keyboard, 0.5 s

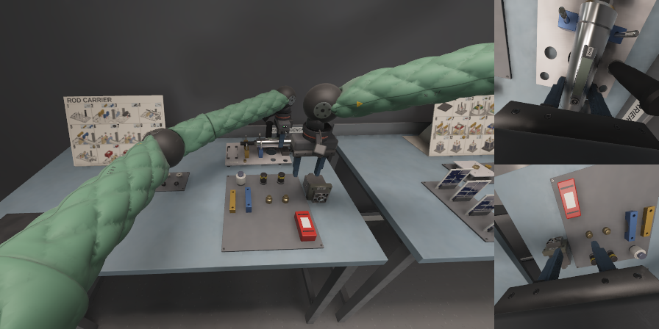R 176 374 437, 0 100 0, -100 0 -4, 54. L 151 475 771, 0 100 0, -6 0 100, 44. Base. Head 0 38. Camera 538, 0 62 78, 100 0 0

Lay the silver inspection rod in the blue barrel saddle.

L> f11 x10
